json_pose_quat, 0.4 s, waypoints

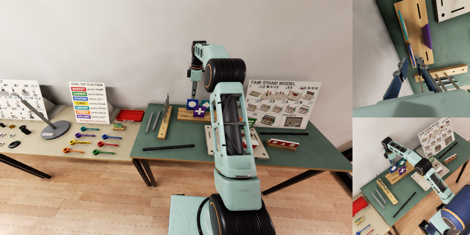R 674 65 157, 0 -1 -100, -100 4 0, 25. Base. Camera 1 140 618, 70 4 -72, 6 -100 0
{"arm": {"position": [0.674, 0.065, 0.157], "rotation": [0.002, 0.692, -0.722, 0.003], "gripper": 0.025}, "base": [0.000, 0.000, 0.000]}

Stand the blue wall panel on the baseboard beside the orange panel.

{"arm": {"position": [0.673, 0.064, 0.116], "rotation": [0.001, 0.689, -0.725, 0.002]}}
